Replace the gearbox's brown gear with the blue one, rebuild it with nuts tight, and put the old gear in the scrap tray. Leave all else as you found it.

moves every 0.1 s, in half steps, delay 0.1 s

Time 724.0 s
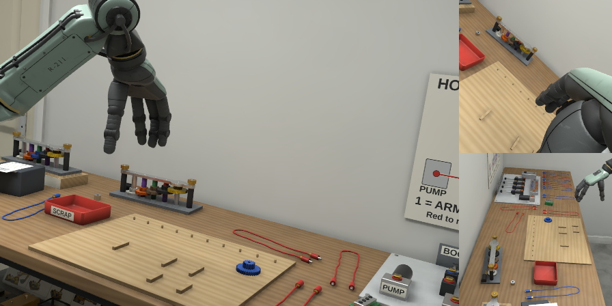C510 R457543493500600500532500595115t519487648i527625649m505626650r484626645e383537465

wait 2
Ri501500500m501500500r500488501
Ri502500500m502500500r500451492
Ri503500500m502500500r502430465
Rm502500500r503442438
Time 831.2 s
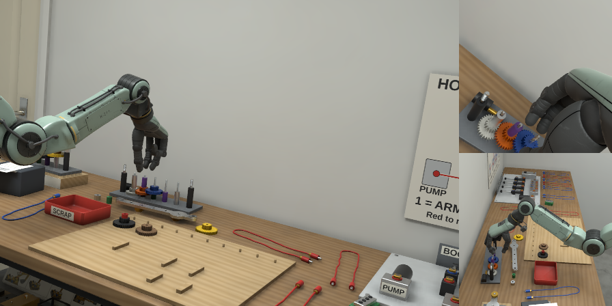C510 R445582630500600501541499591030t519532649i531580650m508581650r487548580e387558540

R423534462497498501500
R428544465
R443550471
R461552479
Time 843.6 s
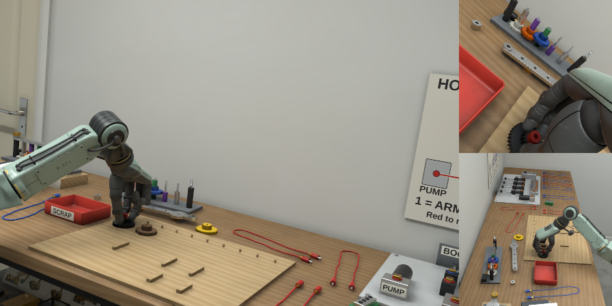C510 R445603568500600500540500591016t520536649i531571651m508571651r487548580e370583501

Rt501513497m500496498r500500496
R500496500t501511497i499496498
R501478503i499494498m500495498r500500497
R503456511r500500497
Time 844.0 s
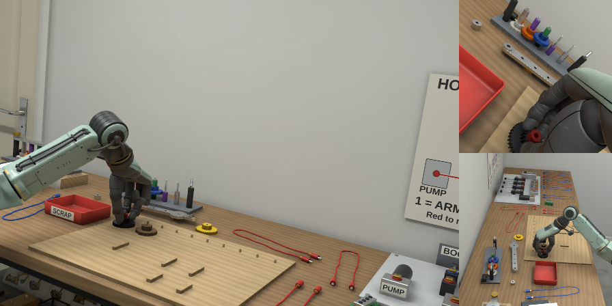C510 R445603568500600500540500591014t520538648i531571650m508572650r487548576e370583501

R510438535r500500497
R517430560r500501497
R524438577t501511497r500501497
R527450588r500501497
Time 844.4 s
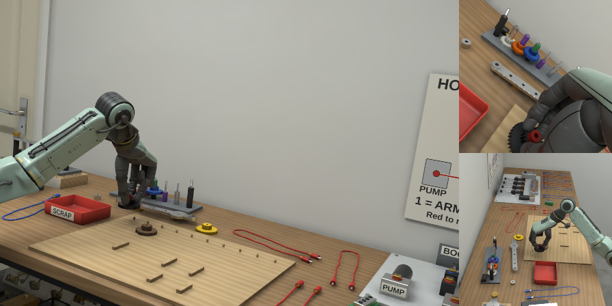C510 R448590576500600500540500591014t520538648i531571650m508571649r487549572e378579508

R528460595m500494498r500501497
R527466597
R528474598
R530482599r500502499
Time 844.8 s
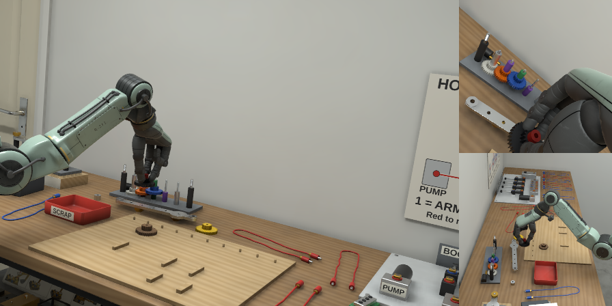C510 R454581596500600499540501592014t520538648i531571650m509571650r487550569e388568522

R531490601
R529498600
R527508592
R523518579
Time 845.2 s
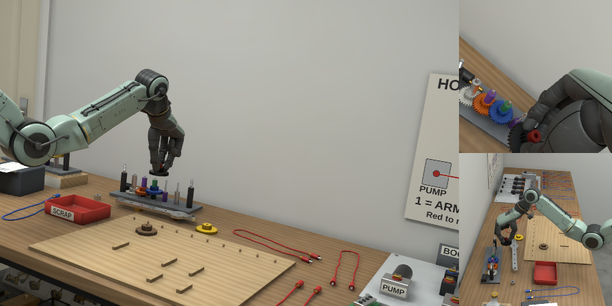C510 R460578619499600499540501592014t520538648i531571650m509571650r487552568e395555536

R516526550
R508526523
R503516506503502499500
hold
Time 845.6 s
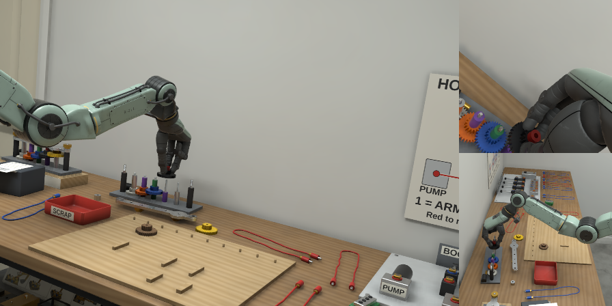C510 R464583631499600499540501592014t520538648i531571650m509571650r487552568e398546543

R500502500t500508498i499496499m499496499
R500502500501500498500
hold
Rm500496498
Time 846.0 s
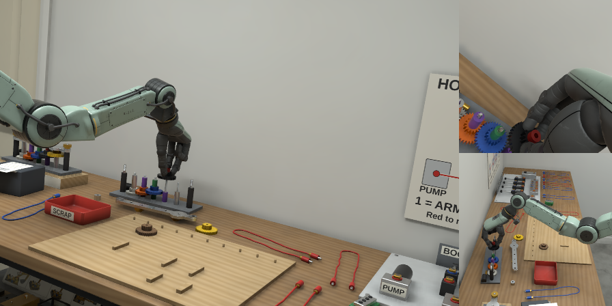C510 R464584631500600500541500591014t520538648i531571650m508571650r487552568e397547542

R500504500
R500508500
R500510500
R500512500
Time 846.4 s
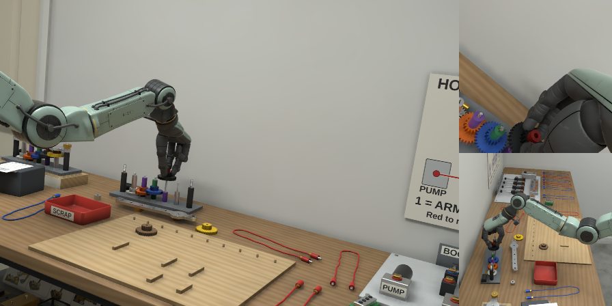C510 R464585631500600500541500591014t520538648i531571650m508571650r487552568e397547542

R500512500
hold
hold
hold
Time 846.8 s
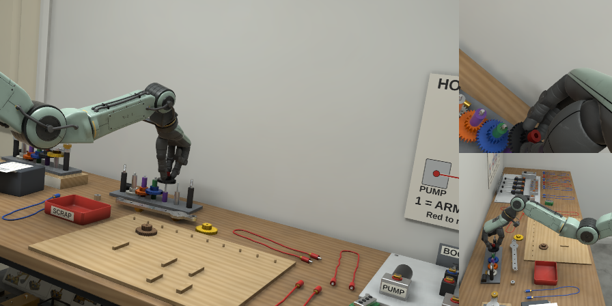C510 R464587631500600500541500591014t520538648i531571650m508571650r487552568e397548542

R498518499
R498534499
R500536500
R500528500
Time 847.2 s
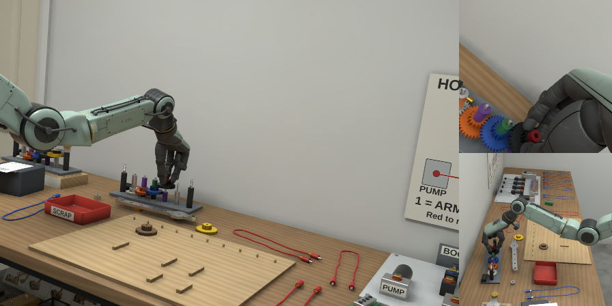C510 R464592631500600500541500591014t520538648i531571650m508571650r487552567e396549542

R500516500
R500504500
hold
hold
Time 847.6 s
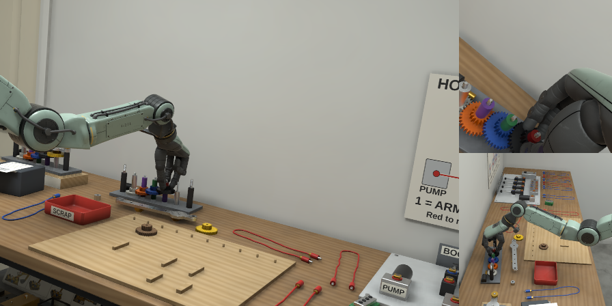C510 R464595631500600500541500591014t520538648i531571650m508571650r487552567e396549541

Rt500506499i499496499m500497499
Rt500502500i500499500m500499500
Rt500500499i500501500m500501500
Rt500500499
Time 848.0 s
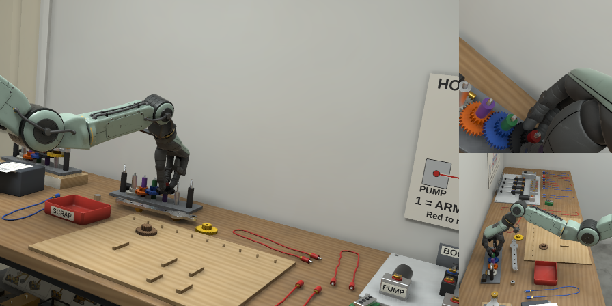C510 R464595631500600500541500591016t520537649i531571650m508571650r487552567e396549541

Rt500499500i500501500m500501500
Ri500501500m500501500
Rt500497500i500503500m500503500
Rt500494500i500509500m500509500r500498503
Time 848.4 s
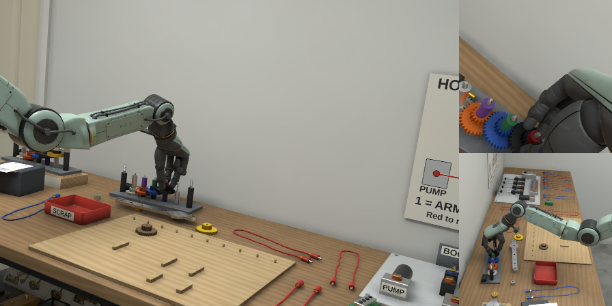C510 R464595631500600500541500591019t519535648i531573650m508573650r487552568e396549541

Rt500493500i500509500m500509500r500497507
Rt500496501r500497508
Rt500499500r500499507
Rt500501500r500499505
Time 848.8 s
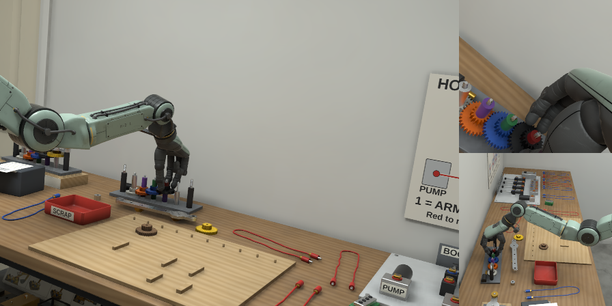C510 R464595631500600500541500591034t519529649i531582650m508582650r487549575e396549541

R500496500
R500480500r500500502
R501458498
R503434495
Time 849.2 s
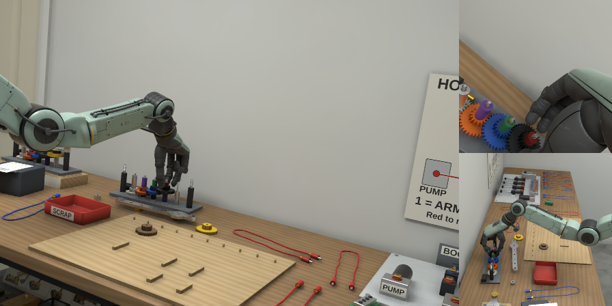C510 R464592631500600500541500591034t519530649i531583650m508583650r487548579e396549541

R510426485
R529444459
R546472432
R555492416
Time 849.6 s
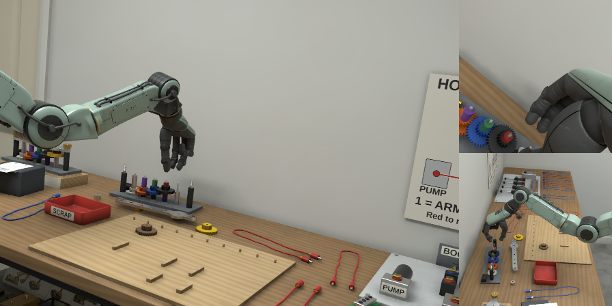C510 R469578625501600500541499591034t519530649i531583650m508583650r487549580e399547540

R555502416
R556510419
R556514419
R554520418
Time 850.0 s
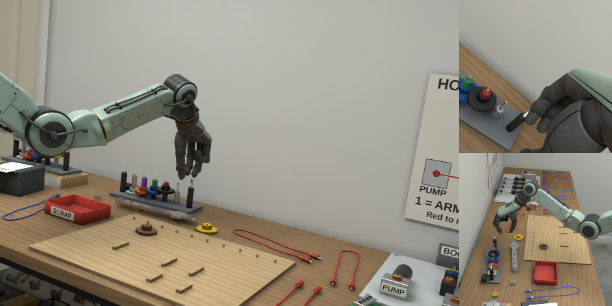C510 R481579606500600500541500591034t519530649i531583650m508583650r487549580e405549531

R553526420
R551536423
R548544428
R538552443
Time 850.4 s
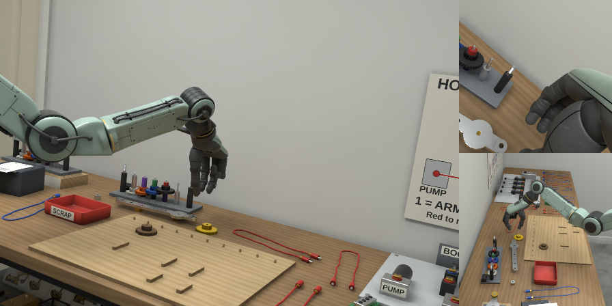C510 R493586588500600500541500591034t519530649i531583650m508583650r487549580e410549522

R527556460
R515546476
R505532491
R501516498
